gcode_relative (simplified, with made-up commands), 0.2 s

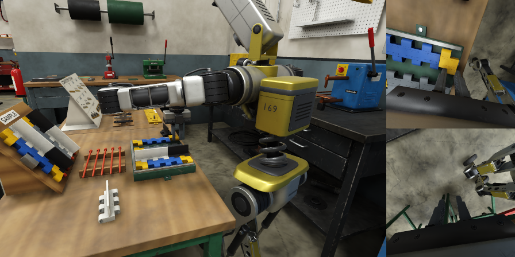R 291 -215 153, 0 0 -100, -91 41 0, 28. L 314 168 56, 0 0 -100, -34 -94 0, 18. Base. Camera -410 651 412, 74 -58 -34, -61 -79 2

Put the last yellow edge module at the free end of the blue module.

T2 G91 G1 X-0.1 Y-0.2 Z-1.6 A0.0 B0.0 C0.0 S0.0
